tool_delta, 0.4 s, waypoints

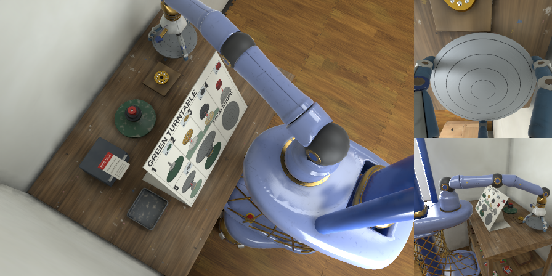R -74 1182 775, 0 100 -1, -47 1 88, 142, tips 0 -89 141, 78 45 141, -78 45 140. Base. Camera 1231, 4 95 31, 100 -4 0

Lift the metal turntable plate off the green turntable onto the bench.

R501500518499500500500t500510504i488492506m513492506
